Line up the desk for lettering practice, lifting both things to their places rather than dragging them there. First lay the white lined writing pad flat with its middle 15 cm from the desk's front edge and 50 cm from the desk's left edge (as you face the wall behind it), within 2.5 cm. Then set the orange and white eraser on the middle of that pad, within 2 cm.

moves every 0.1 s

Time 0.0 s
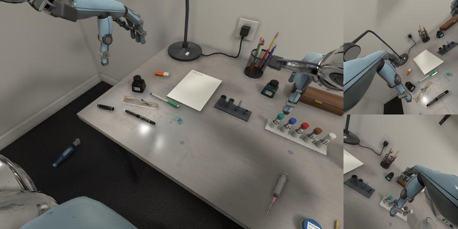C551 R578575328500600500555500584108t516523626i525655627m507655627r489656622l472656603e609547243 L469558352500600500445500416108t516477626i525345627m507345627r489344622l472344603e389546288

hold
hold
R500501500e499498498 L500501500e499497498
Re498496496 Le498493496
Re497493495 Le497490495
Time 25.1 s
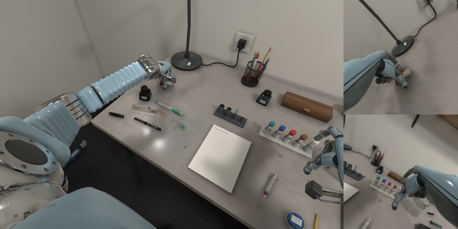C551 R597605301500595530553474581050t516538627i516640627m507569581r491563572l480561562e620542201 L494632409500600501473500404023t517445628i516379628m507430581r491437572l479439563e434582316

L500502500500500500500t499499500i500503500
Lt500494499i501508499m500501497r500500497l501500498
Lt500488499i502515498m500501496r500501496l501500496
Lt500486499i502516498m501501496r500500496
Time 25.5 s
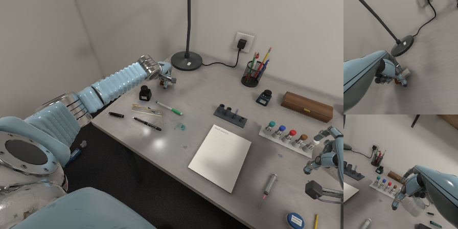C551 R597605301500595530553474581050t516538627i516640627m507569581r491563572l480561562e620542201 L494633409500600500473500404009t518436627i518391626m506430580r491438569l480439559e434583316

Lt499502500i499493501m501501502r500499502l500500502
Lm501500502r500499502l500500502
Lt498508500i498487501m500500502r500499502l500500502
Lt498503500i499496500r499499501l501500502
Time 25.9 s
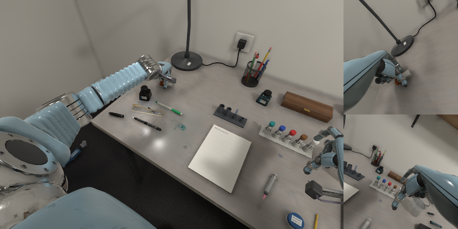C551 R597605301500595530553474581050t516538627i516640627m507569581r491563572l480561562e620542201 L494633409500600500473500404018t518440627i516381628m507431581r491437571l479439561e434583316

Lt498491500i500512500
Lt499488500i500512500l501500501
Lt499490499i500512500
Lt499493499i500505500
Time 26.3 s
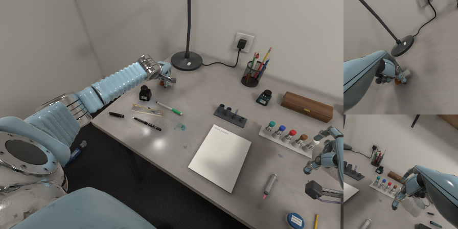C551 R597605301500595530553474581050t516538627i516640627m507569581r491563572l480561562e620542201 L494633409500600500473500404002t518430627i516392628m507431581r490437572l479439563e434583316

Li501505500
Lt498497500i500501499
Li501506499m501500498r500500498l501500499
Lt499496499i502510498m501501496r500500496l501500496
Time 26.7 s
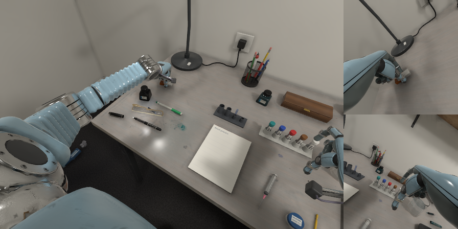C551 R597605301500595530553474581050t516538627i516640627m507569581r491563572l480561562e620542201 L494633409500600500473500404000t518427628i516393628m507432581r490437571l479439562e434583316

Lt499494498i502513497
Lm501501496r500500496l501500496
Lt498493498r500500496l501500497
Lm501501496r500500496l501500497
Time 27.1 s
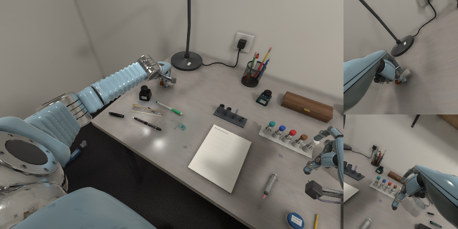C551 R597605301500595530553474581050t516538627i516640627m507569581r491563572l480561562e620542201 L494632410500600500473500404000t518428628i517395627m507434581r491438566l479439557e434583316

Lr500500496l500500497
L499500500
Lm501501496r499500496l500500497
L500496499
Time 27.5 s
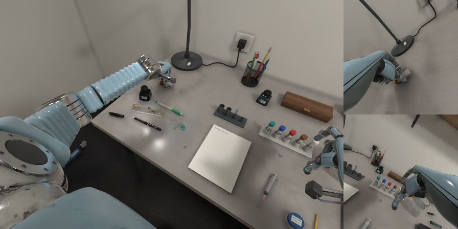C551 R597605301500595530553474581050t516538627i516640627m507569581r491563572l480561562e620542201 L494632410500600500473500404000t518428628i517395627m507434581r491438561l479439553e434583316

L501488498i501510498r499499497l500499497
L504478494500501500500
L508471487500503500500e489488503
L513474477500504500500r500498498e488491500
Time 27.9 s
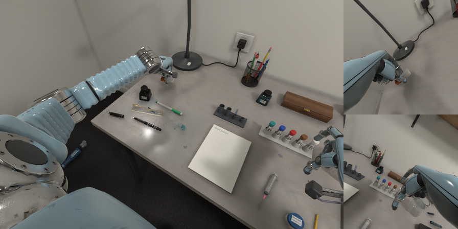C551 R597605301500595530553474581050t516538627i516640627m507569581r491563572l480561562e620542201 L496624407500600501472501404000t518428628i516395627m507434581r490437559l478438552e431580317

L518485465499504500500e490499496
L521494457499504500500
L521499454499504500500
L521500453499505500500
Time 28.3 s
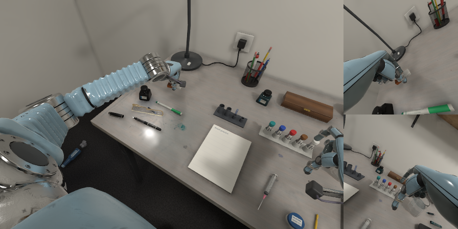C551 R597605301500595530553474581050t516538627i516640627m507569581r491563572l480561562e620542201 L505620387500600501466501406000t518428628i516395627m507434581r490436558l478438551e427581313

L523501452499505500500
L524501453499504500500
L525502453499504500500
L526502453499505500500
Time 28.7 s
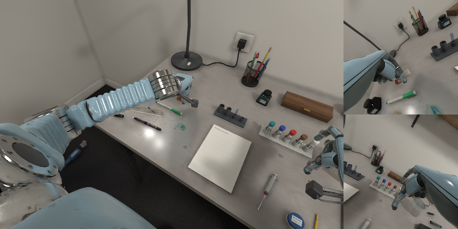C551 R597605301500595530553474581050t516538627i516640627m507569581r491563572l480561562e620542201 L516620367500600501460501408000t518428628i516395627m507434581r490436558l478438551e428587309

L525502453499505500500e511512495
L525502453499505500500e513512496
L525502454500505500500
L525502454500504501500
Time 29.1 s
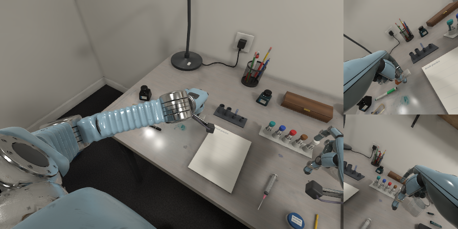C551 R597605301500595530553474581050t516538627i516640627m507569581r491563572l480561562e620542201 L526621347500600501454501411000t518428628i516395627m507434581r490436558l478438551e433593307

L524502454499504501500
L524502454499505500500
L523501455499505500500e524514493
L521503458499504500500e524513493
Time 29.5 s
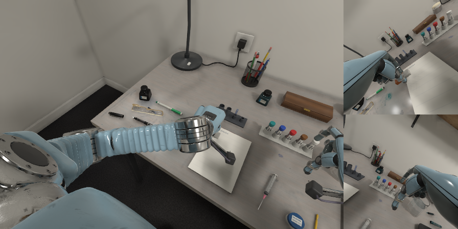C551 R597605301500595530553474581050t516538627i516640627m507569581r491563572l480561562e620542201 L536621327500600501448500415000t518428628i516395627m507434581r490436558l478438551e444600303

L519507463499503500500e521512490
L516513471500503500500
L511518480
L506518489499501500500
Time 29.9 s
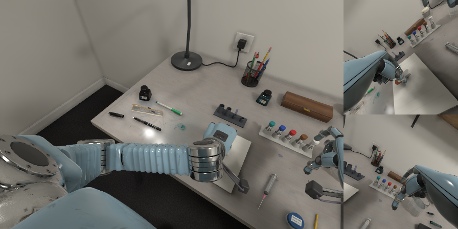C551 R597605301500595530553474581050t516538627i516640627m507569581r491563572l480561562e620542201 L542627317500600501446501416000t518428628i516395627m507434581r490436558l478438551e450605298

L503514494
L501509497
L500504499
L500502500
hold
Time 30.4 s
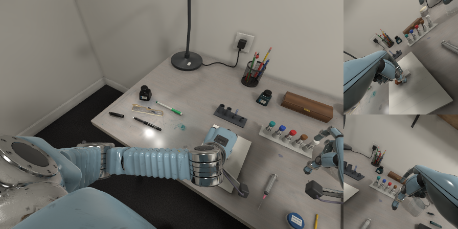C551 R597605301500595530553474581050t516538627i516640627m507569581r491563572l480561562e620542201 L543631315500600500445500416000t518428628i516395627m507434581r490436558l478438551e450606297

hold
L500501500t499496499i501505500m500501498
L500500501t501500500i500501500m500501500
L500499501t500500499i500498500m500500499
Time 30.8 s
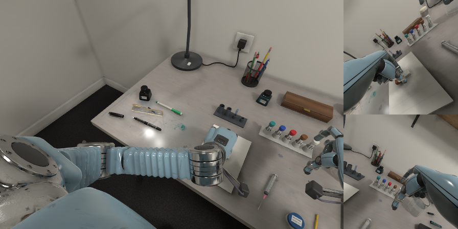C551 R597605301500595530553474581050t516538627i516640627m507569581r491563572l480561562e620542201 L543630315500600500445500416000t519429628i516394627m506435581r490436558l478438551e450606297

L500497501501500500500t500506499i500496500m500500499
L500489500502500499500t499506499i500489500m500499500r500500502l500500502
L499479501504500497500t498516500i500485500m501498500r500504505l500499504
L495470506505500496500t498507501i500490500m501497501r500501508l501501505e496493510
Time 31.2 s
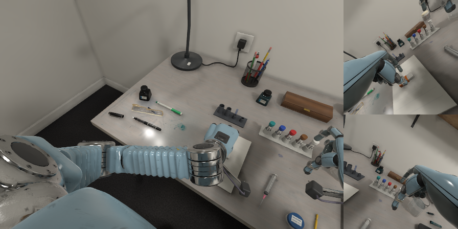C551 R597605301500595530553474581050t516538627i516640627m507569581r491563572l480561562e620542201 L543626316502600503445503417012t518436627i516383627m507434581r491437560l478437553e450606297

L489465513506501495500t498508501i500497500r500500505l502503506e487489514
L482470523505502493500t499500499r500500504l502502505e471484513
L476479531504503493500t500497498r500500503l501501504
L472485537503503493500t500497499r500500503
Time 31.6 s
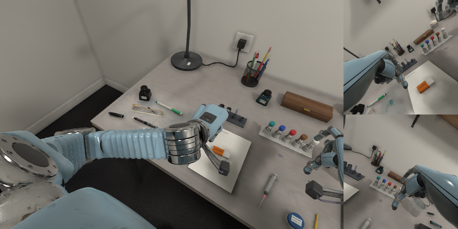C551 R597605301500595531553474581050t516538627i516640627m507569581r491563572l480561562e620542201 L535612327512599511443516419022t517443628i516379627m507430582r491438568l479440561e439599303

L471488539502503493500r500500503l501500502
L472490539502503494500r500500503l501499502
L474491537502503494500e457465500
L477491532502503494500r500499502e464468498
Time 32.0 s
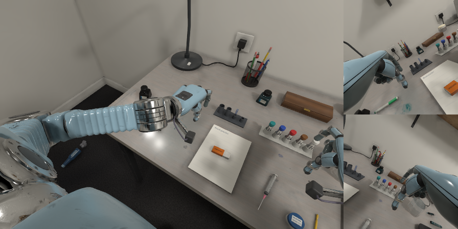C551 R597605301500595531553474581050t516538627i516640627m507569581r491563572l480561562e620542201 L524608344522597512441523423022t517443628i516380627m507430582r491438571l480439563e418585304

L480492528502502495500e472473496
L483494523501501496500
L486496518501501497500
L492498510
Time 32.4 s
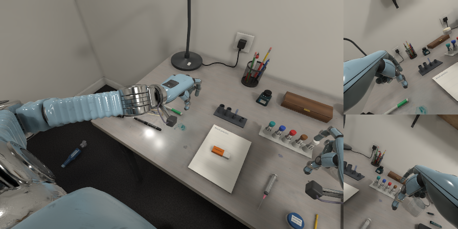C551 R597605301500595530553474581050t516538627i516640627m507569581r491563572l480561562e620542201 L518606353527595513440527425022t517443628i516380627m507430582r491437572l480439563e408575303

hold
hold
L500500500
hold
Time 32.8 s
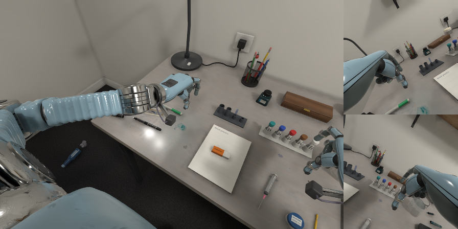C551 R597605301500595530553474581050t516538627i516640627m507569581r491563572l480561562e620542201 L517606354527595513440527424022t517443628i516380627m507430582r491437572l480439563e408574302

hold
hold
hold
hold
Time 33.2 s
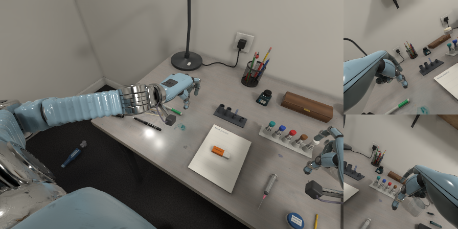C551 R597605301500595530553474581050t516538627i516640627m507569581r491563572l480561562e620542201 L517606354527595513441527424022t517443628i516380627m507430582r491437572l480439563e408574302

hold
hold
hold
hold
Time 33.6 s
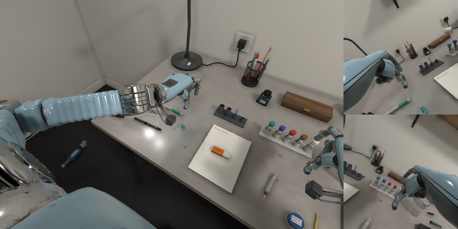C551 R597605301500595530553474581050t516538627i516640627m507569581r491563572l480561562e620542201 L517606354527595513441527424022t517443628i516380627m507430582r491437572l480439563e408574302

done
